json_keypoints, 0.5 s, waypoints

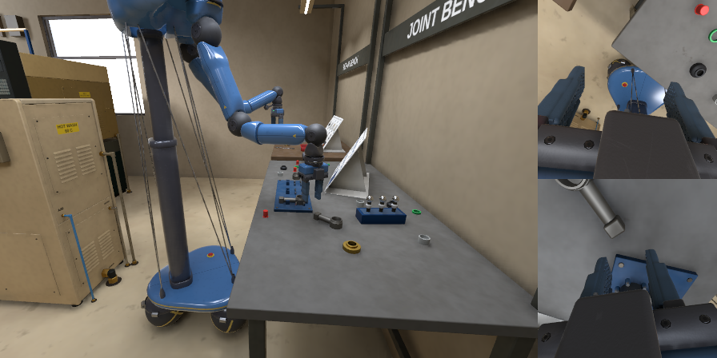R 339 -602 81, 0 0 -100, -100 5 0, 42. L 601 213 232, 0 0 -100, 0 -100 0, 94. Base. Camera -152 -1298 424, 40 86 -31, 91 -42 0
{"right": {"points": [339.3, -602.7, 200.8, 369.7, -603.9, 80.7, 308.1, -600.8, 80.9]}, "left": {"points": [601.2, 213.5, 352.0, 601.1, 156.5, 232.0, 601.1, 270.5, 232.0]}, "base": [0.0, 0.0, 0.000]}

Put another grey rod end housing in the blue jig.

{"right": {"points": [349.7, -627.8, 196.2, 378.5, -618.2, 76.0, 320.3, -638.5, 76.3]}, "left": {"points": [601.5, 213.2, 351.8, 601.4, 156.2, 231.8, 601.4, 270.2, 231.9]}, "base": [0.2, -0.1, 0.001]}
